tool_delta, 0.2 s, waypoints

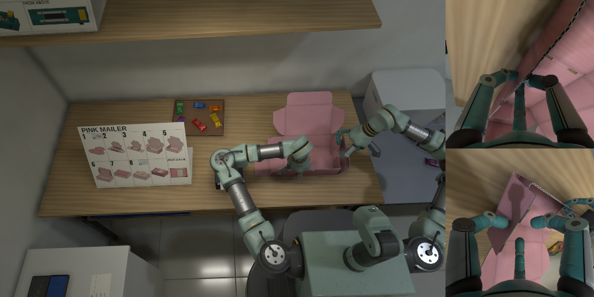R 456 1080 611, -37 93 0, -93 -37 -1, 41, tips 0 -29 133, 24 14 133, -25 14 133. L 280 1148 547, 17 98 6, -86 12 50, 0, tips 0 5 144, 8 -5 144, -5 -3 145. Base. Camera 1192, -3 86 50, 100 4 0

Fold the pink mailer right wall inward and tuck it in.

R499539511504500500499t500502499i501501500m500500500 L501501515500501500536t500475481i467519471m532518468 B500500500
